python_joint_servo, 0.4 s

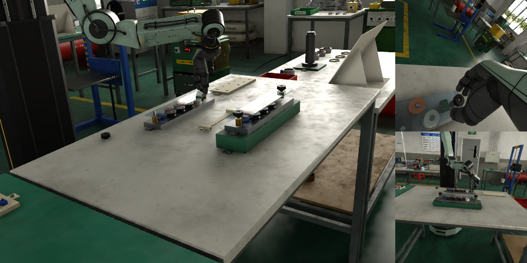R joints -40 20 74 37 -100 -97, 369 397 60, 0 1 -100, -78 62 0, 40, tips 20 26 149, 30 85 150, 8 85 150, -13 48 80. Torso joints 755. Base. Camera 1269 -639 435, -63 69 -37, 76 65 -6
arm.servo_j([-0.699, 0.353, 1.294, 0.645, -1.748, -1.691])
arm.gripper.move(0.040)
arm.move_thumb(0.020, 0.026, 0.149)
arm.move_index(0.030, 0.085, 0.150)
arm.move_middle(0.008, 0.085, 0.150)
arm.move_ring(-0.013, 0.048, 0.080)
torso.move(0.755)
base.move(0.000, 0.000, 0.000)

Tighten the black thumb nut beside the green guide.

arm.servo_j([-0.699, 0.353, 1.294, 0.645, -1.748, -1.689])
arm.gripper.move(0.029)
arm.move_thumb(0.020, 0.032, 0.149)
arm.move_index(0.030, 0.079, 0.150)
arm.move_middle(0.008, 0.080, 0.150)
